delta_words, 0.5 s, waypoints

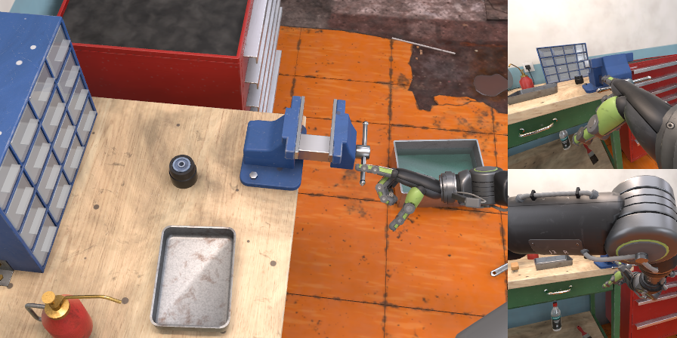R 222 1132 657, -74 50 -45, -63 -31 71, 71, tips 16 -2 113, 28 132 87, 5 40 86, -12 37 83, -23 36 77. Camera 2057, -2 83 55, 100 3 0

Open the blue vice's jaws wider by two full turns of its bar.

R right 2 down 67 away 10 tipaway 0 close 1t500500500i497499501r500500499l501500501
